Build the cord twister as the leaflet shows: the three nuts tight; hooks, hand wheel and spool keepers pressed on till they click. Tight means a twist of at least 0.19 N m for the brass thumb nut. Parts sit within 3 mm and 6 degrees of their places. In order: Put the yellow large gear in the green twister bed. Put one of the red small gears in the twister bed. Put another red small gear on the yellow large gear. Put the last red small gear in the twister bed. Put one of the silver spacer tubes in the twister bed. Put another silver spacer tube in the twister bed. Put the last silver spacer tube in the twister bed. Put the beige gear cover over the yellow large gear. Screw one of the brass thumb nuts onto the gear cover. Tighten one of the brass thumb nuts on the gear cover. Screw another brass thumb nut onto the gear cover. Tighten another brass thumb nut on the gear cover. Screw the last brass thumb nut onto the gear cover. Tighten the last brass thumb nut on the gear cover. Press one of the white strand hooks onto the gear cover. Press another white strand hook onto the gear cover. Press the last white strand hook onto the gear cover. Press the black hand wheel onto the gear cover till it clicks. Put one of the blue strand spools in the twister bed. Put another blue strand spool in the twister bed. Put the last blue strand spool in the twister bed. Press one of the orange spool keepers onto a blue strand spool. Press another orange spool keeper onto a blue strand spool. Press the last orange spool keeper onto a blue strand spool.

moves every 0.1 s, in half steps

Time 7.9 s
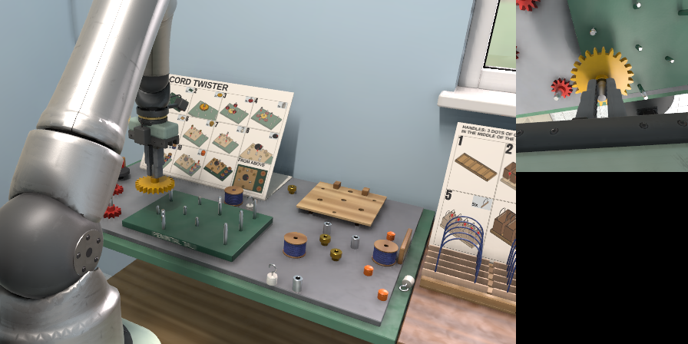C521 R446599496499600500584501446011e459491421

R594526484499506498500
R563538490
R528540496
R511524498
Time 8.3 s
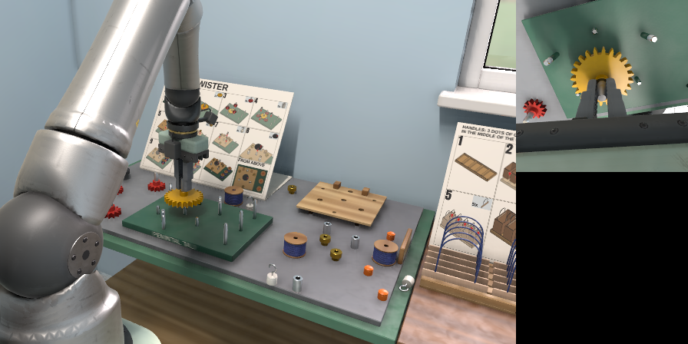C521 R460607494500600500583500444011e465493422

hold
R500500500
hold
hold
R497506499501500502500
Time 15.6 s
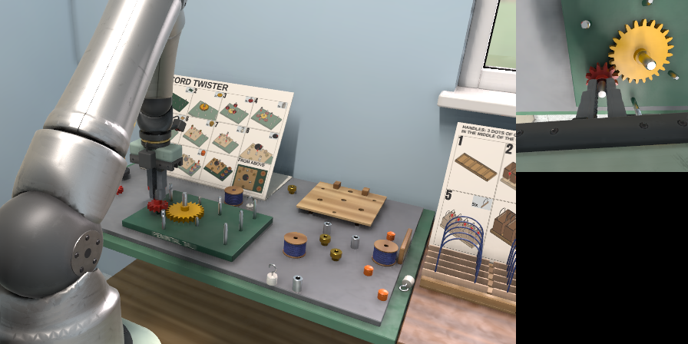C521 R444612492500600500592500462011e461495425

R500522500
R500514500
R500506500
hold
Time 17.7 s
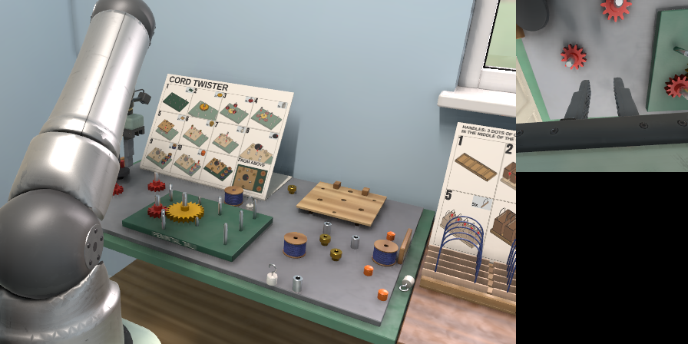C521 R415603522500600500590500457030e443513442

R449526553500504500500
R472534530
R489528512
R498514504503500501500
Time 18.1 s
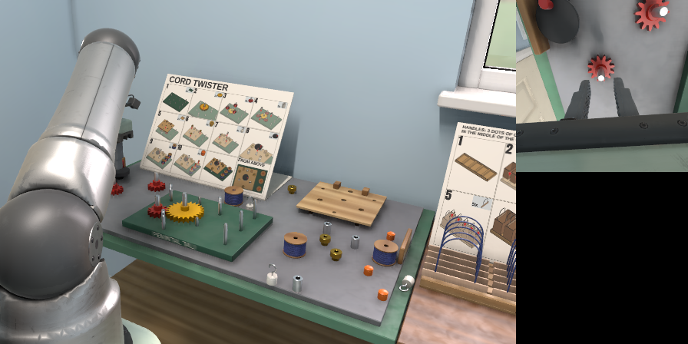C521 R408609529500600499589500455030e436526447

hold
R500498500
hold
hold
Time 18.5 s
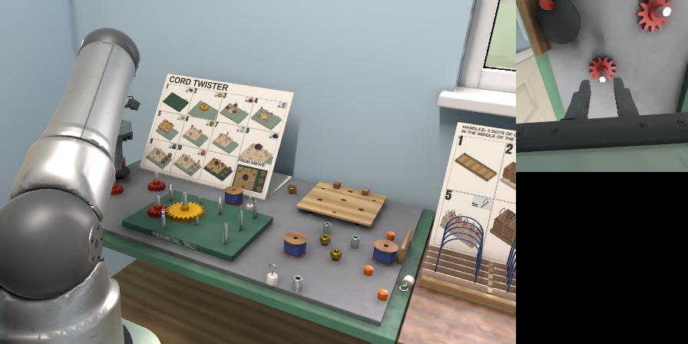C521 R408609530500600500589500455030e436526447

R502516499
R500532500
R500538500
R500534500
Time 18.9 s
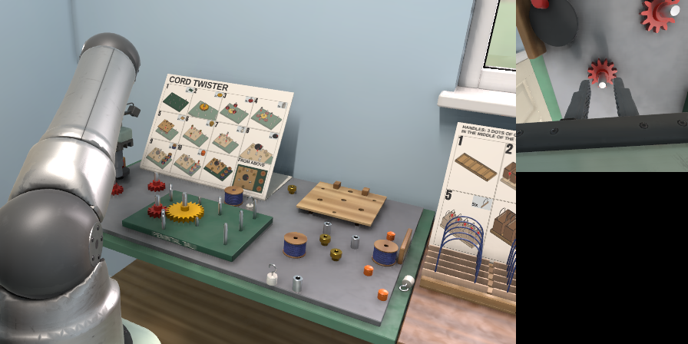C521 R408615530500600500589500455030e436528448

R500530500
R500522500
R500510500
hold
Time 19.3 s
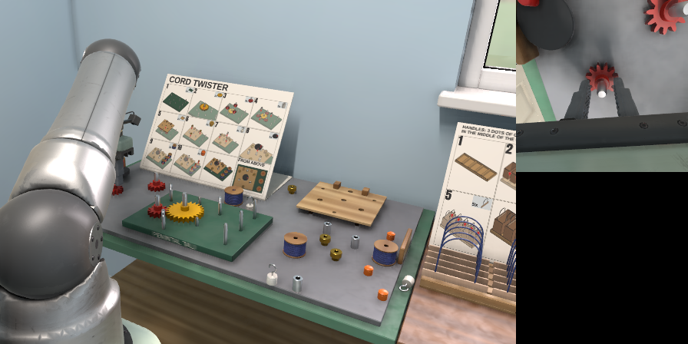C521 R408620529500600500589500455030e436530449

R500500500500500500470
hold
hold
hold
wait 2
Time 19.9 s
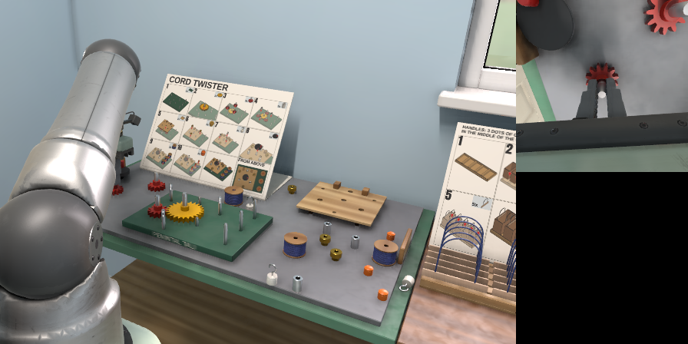C521 R408620529500600500589500455011e436530449

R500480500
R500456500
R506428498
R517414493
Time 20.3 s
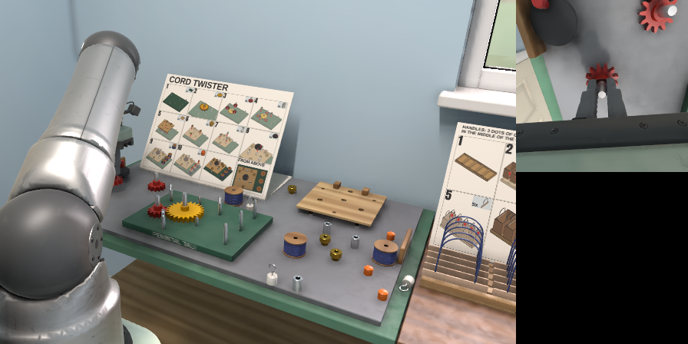C521 R408610529500600500589500455011e437525447

R549428480500498500500
R580454469497496499500
R598478464498496501500e568448469
R602494462500496500500e572454467
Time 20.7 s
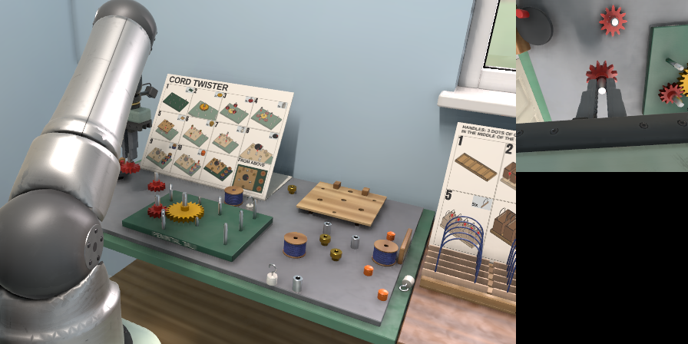C521 R424599524500600500590500457011e447512441

R605500460500494500500
R605500460
R605500460500496500500
R603502461500496500500
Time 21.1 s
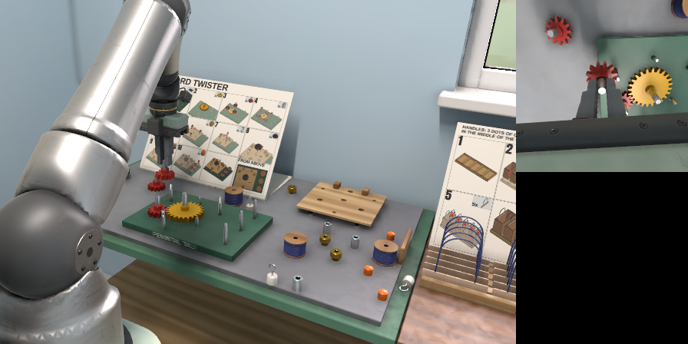C521 R448599515500600501592501461011e461504433

R599514461499496498500
R588526466499496498500
R558536479
R528540489
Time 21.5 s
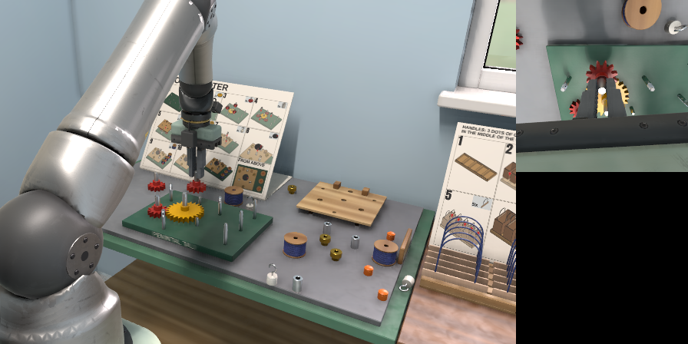C521 R466604508500600501593500463011e470502428

R509528496
R503508501500498500500
hold
hold
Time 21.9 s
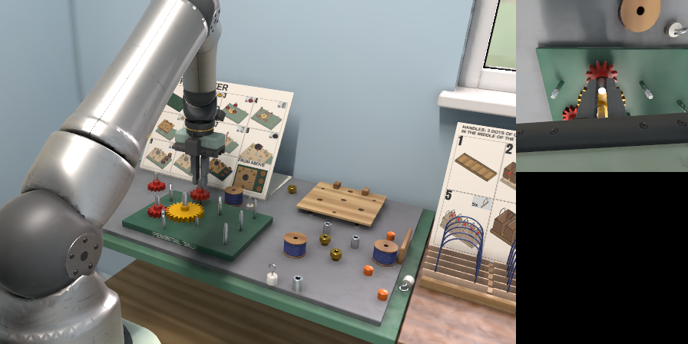C521 R467608507500600500593500464011e471503429

R499496498498504501500
R499494498498506501500
R500500500498504501500
R500510500
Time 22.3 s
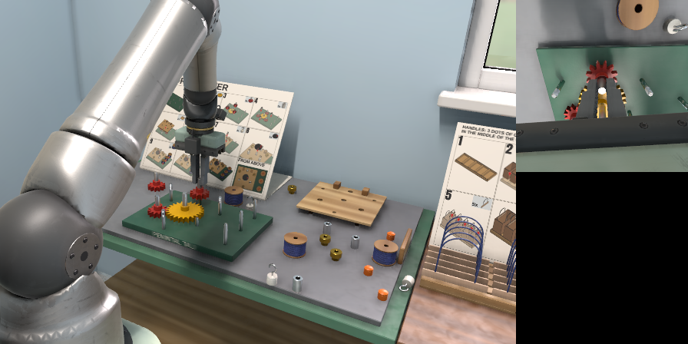C521 R467607507499600499592500461011e471504429

R500520500
R500524500
R500522500
R500514500
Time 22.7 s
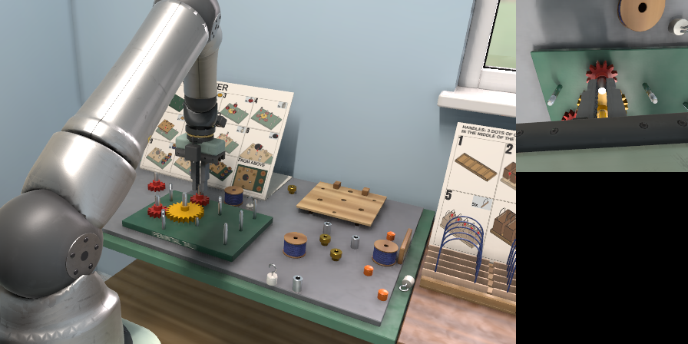C521 R467612507499600499592500461011e471506431

R500506500
R500502500
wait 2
R500502500500500500514
R500502500500500500509
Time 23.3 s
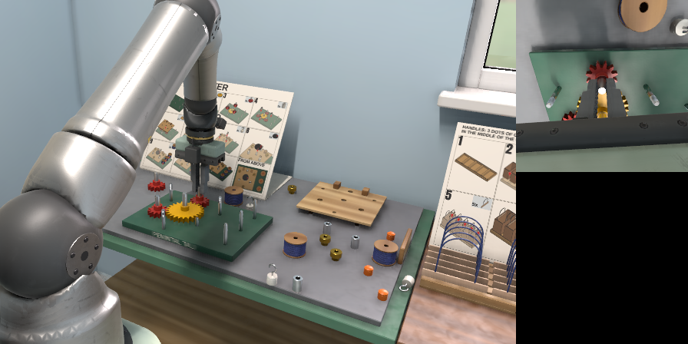C521 R467613507499600499592500461011e471506431

hold
R500500500
R498488501
R495468503
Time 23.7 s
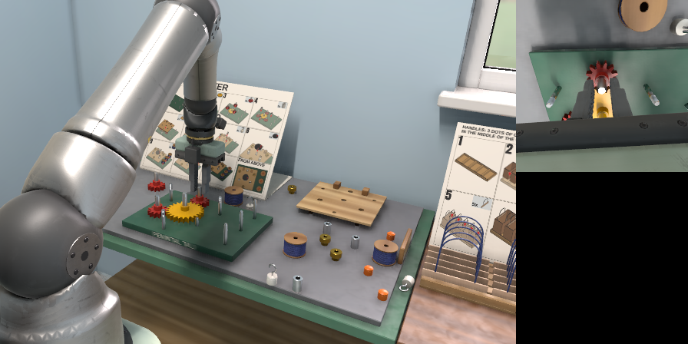C521 R467612507499600499592500461020e471506431

R482454517
R462450537500502500500
R442464554500504500500e472520526
R430484565500504500500
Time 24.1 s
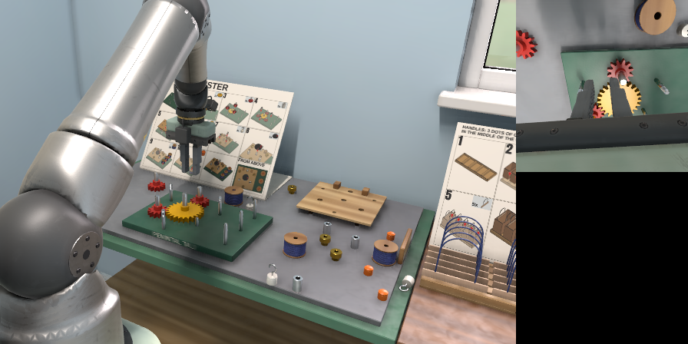C521 R459602515499600499591500459020e467506433

R427498572502504499510
R425502571502504499500
R427506567500504500500
R430516565500504500500
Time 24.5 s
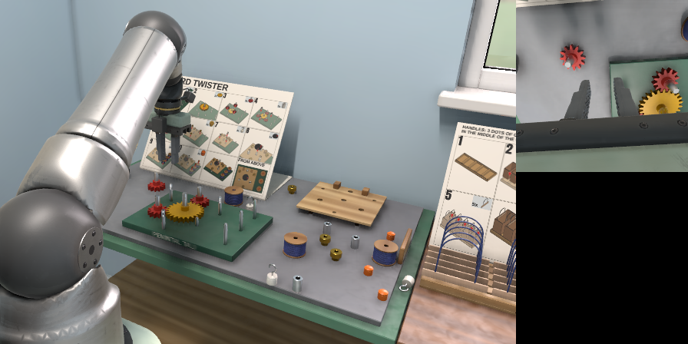C521 R443602530499600499590500457030e455520444

R446528552
R469534530502502499500
R487526513
R496512505
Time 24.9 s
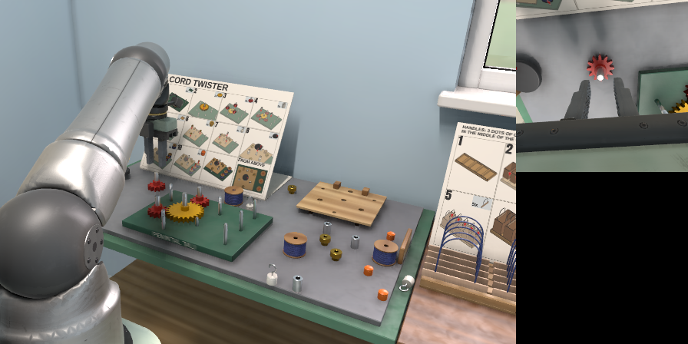C521 R434609538500600499589500455030e447533450

hold
hold
hold
R498516501
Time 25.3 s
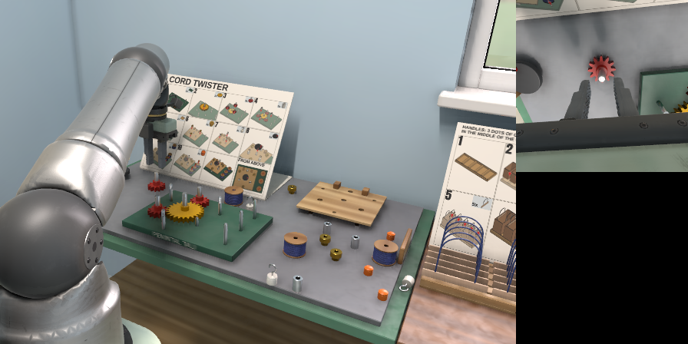C521 R434609538500600500589500455030e447533450

R498532501
R500538500
R500534500
R500528500
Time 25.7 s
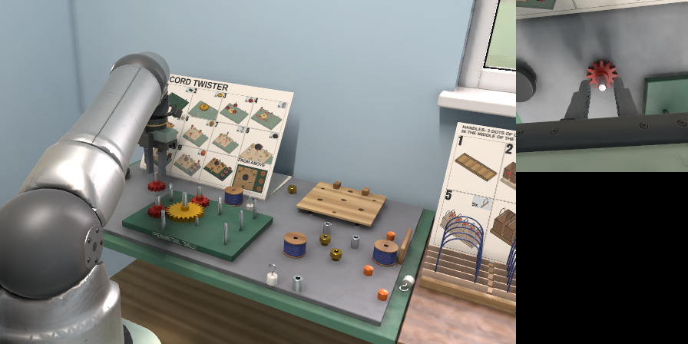C521 R434616538500600500589500455030e447536451

R500522500
hold
R500502500
R500500500500500500470
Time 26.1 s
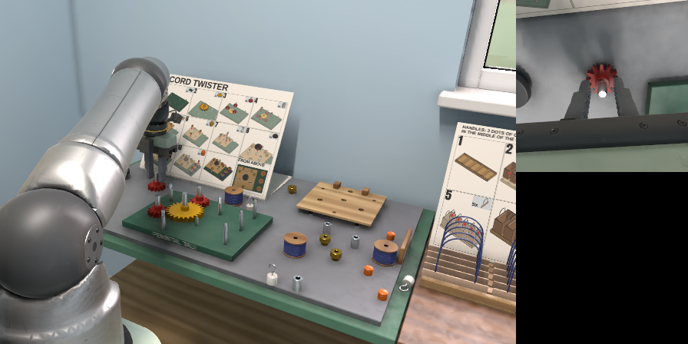C521 R434619538500600500589500455030e447538452

hold
hold
hold
hold
hold
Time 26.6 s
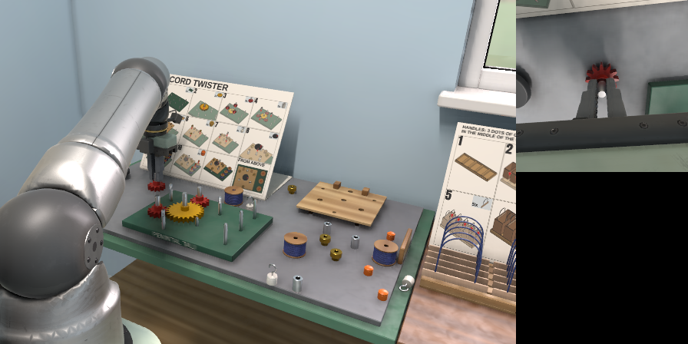C521 R434619538500600500589500455010e447538452

R500480500
R500456500
R500428500
R504412495
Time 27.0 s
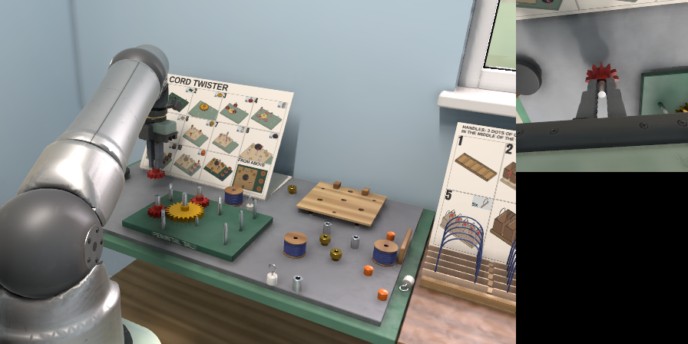C521 R434608538500600500589500455010e447533450

R516420473500502500500
R531442449500506500500e544408457
R544470425500508500500e554400443
R553490410498510501500
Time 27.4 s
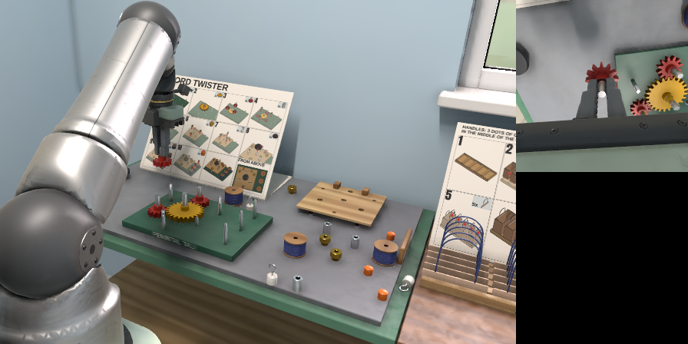C521 R442597525500600501587500451010e455514441

R556498403498512501500
R558500402498510501500
R555500402498510501500
R556500403498512501500
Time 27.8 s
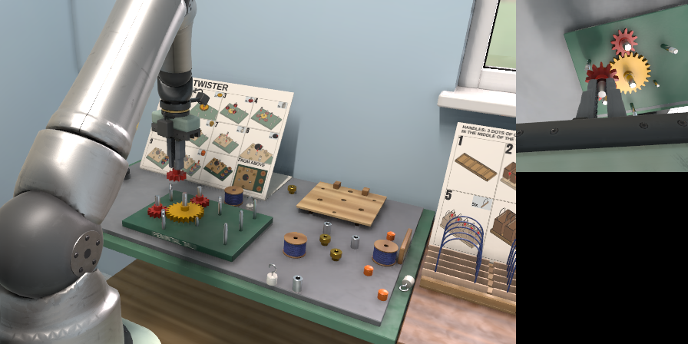C521 R455597503499600500583501443010e463496426

R556500403498512501500
R555504404499510498500
R549520415499508498500
R542536429498508501500
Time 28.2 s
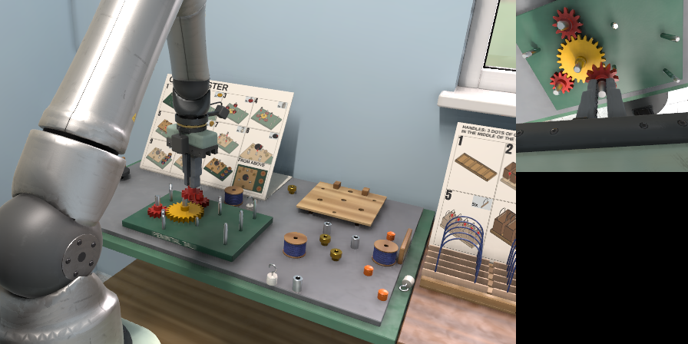C521 R467600483500600500578500437010e467486413

R524546460
R507544488
R500528500
hold
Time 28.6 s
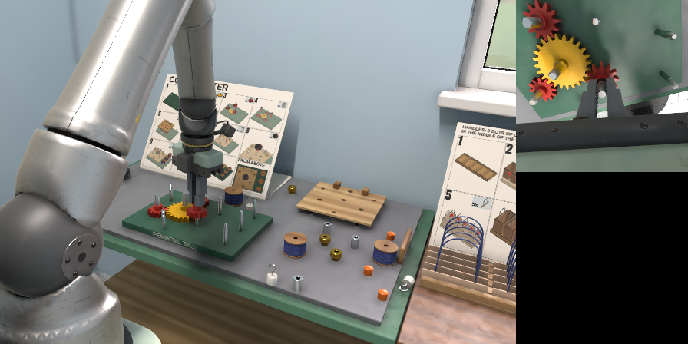C521 R469608480499600500577500436010e469488414

hold
R500500500
hold
R500506500
R499510503
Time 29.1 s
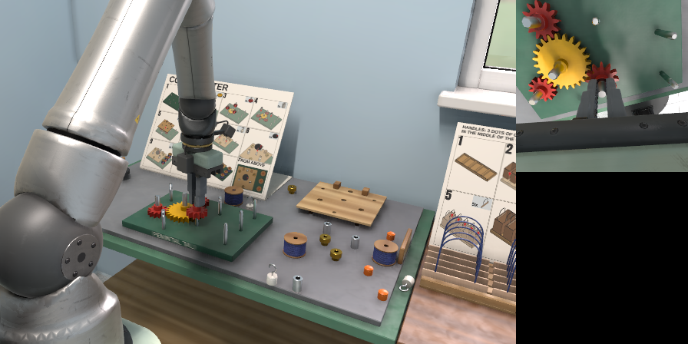C521 R469608480499600500577500436010e469488414

R499512503
R500512500
R500518500e507510507
R500524500e509512511
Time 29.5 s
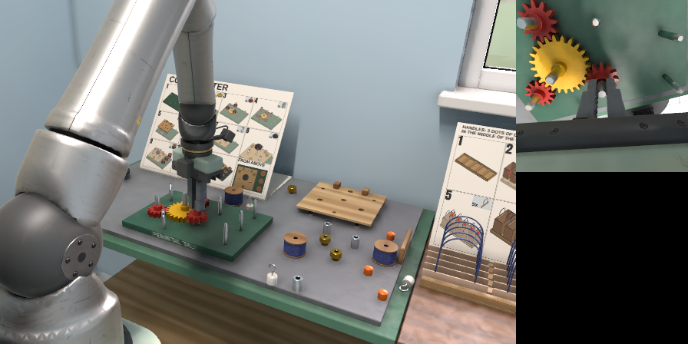C521 R469612480499600500577500436010e470490416

R500522500e505510511
R500514500e501506509
R500508500e501504504
Re500502500
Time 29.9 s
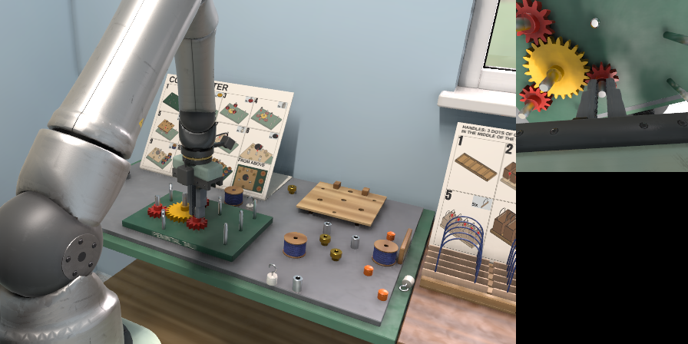C521 R469615480499600500577500436010e470491418

hold
hold
R500502500500500500514
R500502500500500500509
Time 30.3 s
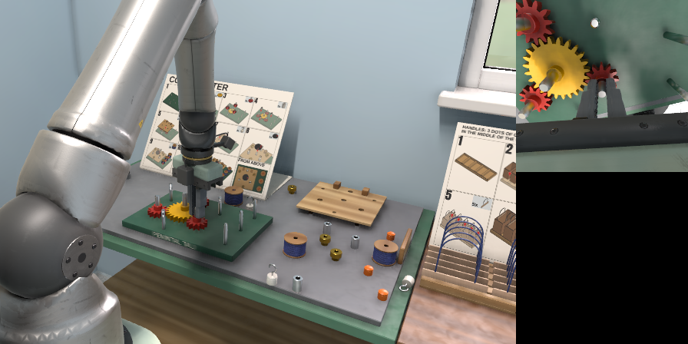C521 R469615480499600500577500436015e470491417

hold
hold
hold
hold
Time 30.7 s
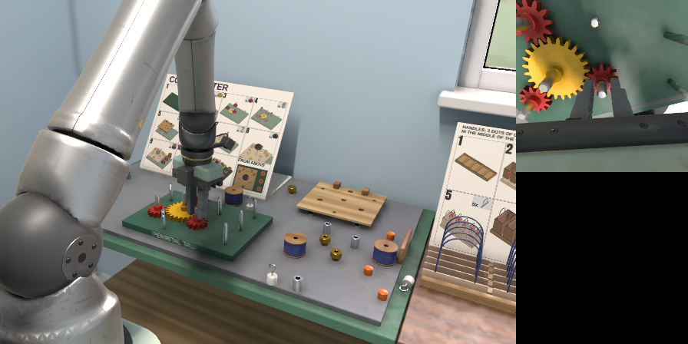C521 R469615480499600500577500436019e470491418

hold
hold
R500496500
R500476500
R504456499
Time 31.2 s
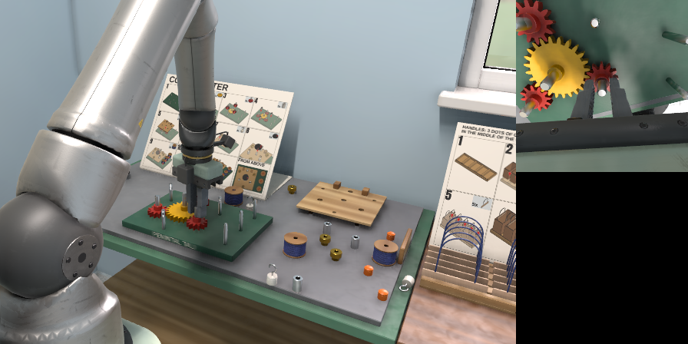C521 R469613480499600500577500436019e470490416

R524440501
R550438503500496500500
R580460505500492500500
R600488506500492500516
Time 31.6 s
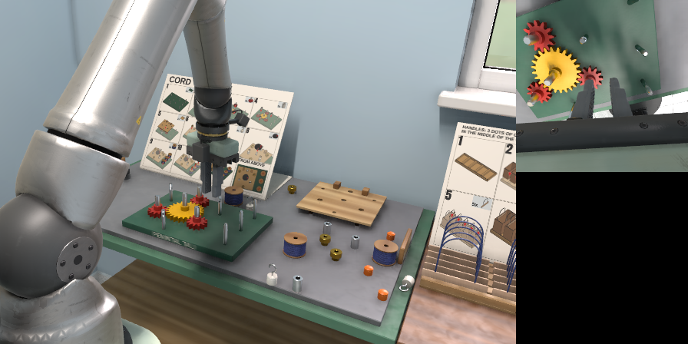C521 R480601481500600500579500439019e473487410

R607502506500492500500
R607502506500490500500
R607500506500490500500e557530499
R610500507499490498500e557532499
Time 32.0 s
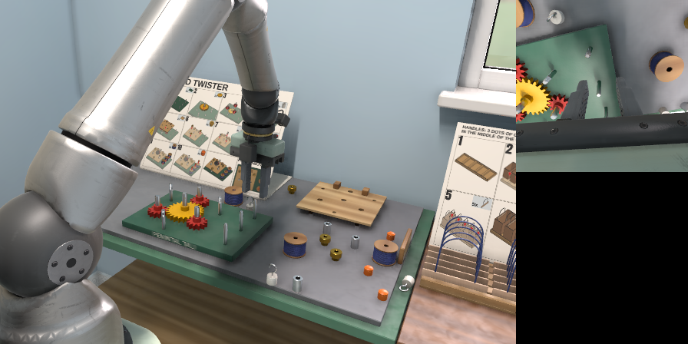C521 R504601483499600500583501445035e485492410

R610500507501490497500
R609502505502492499500
R609502505500492500500
R605508507500490500500
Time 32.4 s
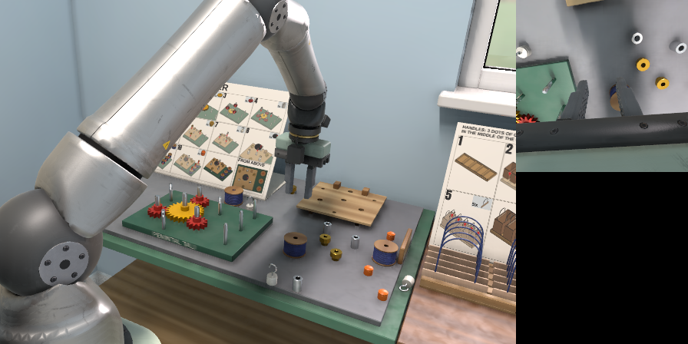C521 R528601484499600500587500451035e496501411

R590532506502492499500
R572556503502494499500
R538560504
R513548501
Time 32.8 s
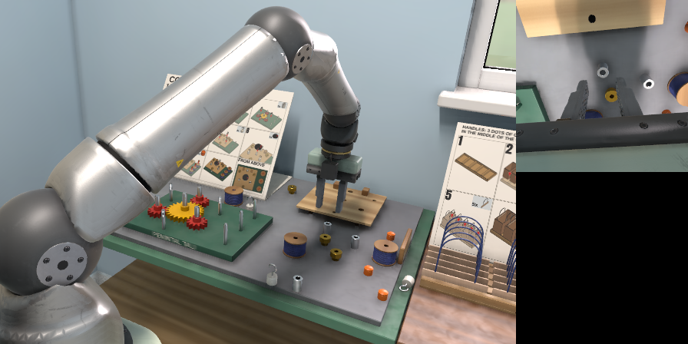C521 R544612485499600500589501455035e505513414

R500524500
hold
hold
R500500500
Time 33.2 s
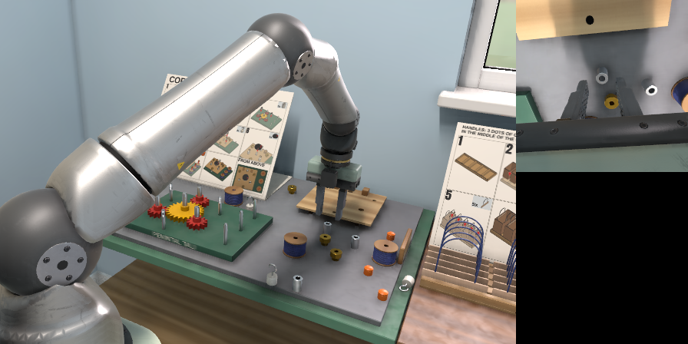C521 R544615485500600500589500455035e505515414

R500504500
R500514500
R500526500499500498500
R501534502
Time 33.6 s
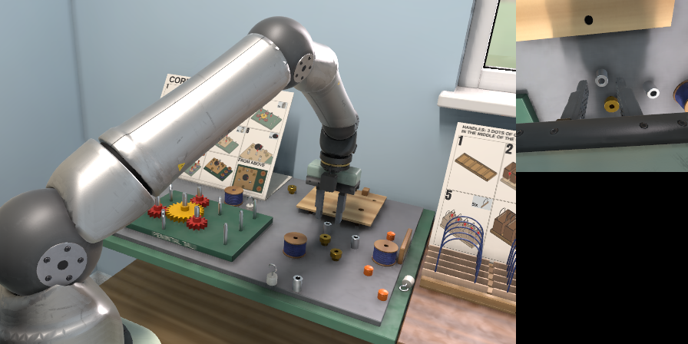C521 R544618485500600500589500455035e505516415

R498532501
R500526500
R500518500
R500510500
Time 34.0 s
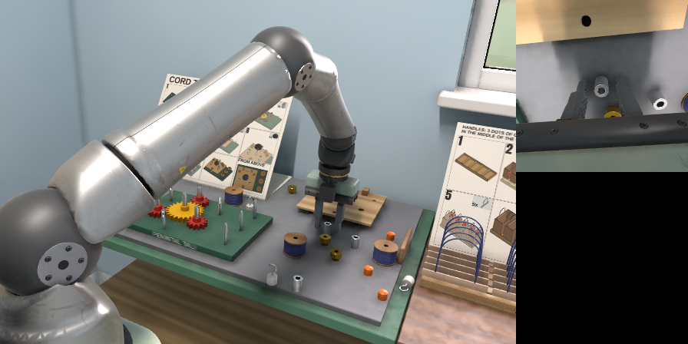C521 R544624485501600500589500455035e506519417

hold
hold
R500500500500500500464
hold
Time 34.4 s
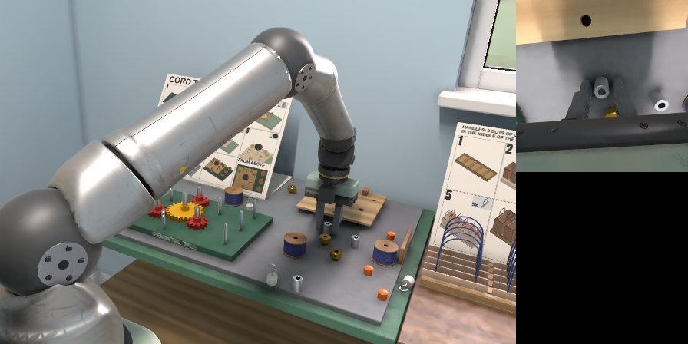C521 R544624485501600500589500455017e506519417

hold
hold
hold
hold
R498482501
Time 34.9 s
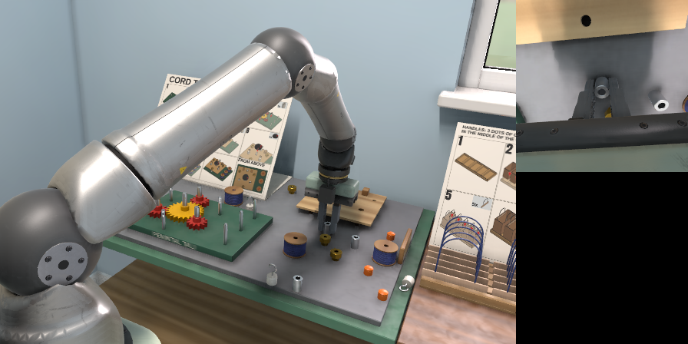C521 R544624485500600500589500455017e506519417

R498460501
R489436502
R476420504e482456483
R448422508
